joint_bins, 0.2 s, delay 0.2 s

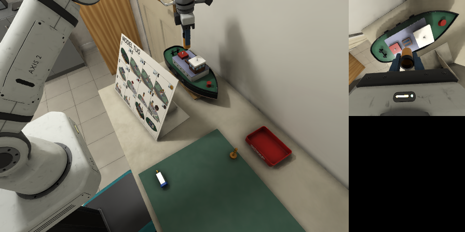R joints -14 55 59 0 66 -138, 741 171 238, 0 1 -100, -47 -88 -1, 32. Torso joints 604. Base. Camera 307 -386 675, 28 50 -82, 79 -60 -10

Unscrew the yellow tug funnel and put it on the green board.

140 121 148 128 116 164 53 128 128 128 128
